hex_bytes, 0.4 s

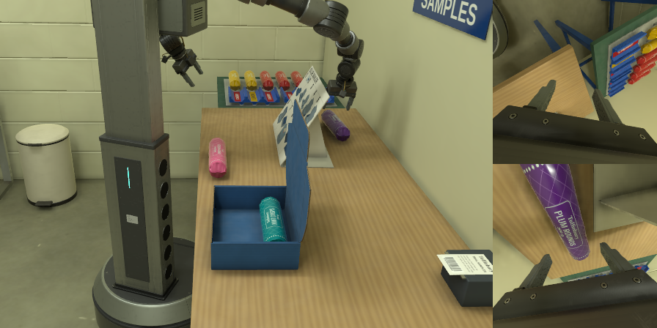R 392 652 1955, -8 92 38, -100 -6 -6, 92. L -209 594 2131, 47 83 30, 41 -51 76, 70. Base. Camera 757, 1 43 90, 100 -3 0

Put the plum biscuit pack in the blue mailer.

9827DB97177D81470029D8008008008008008005D0800800800
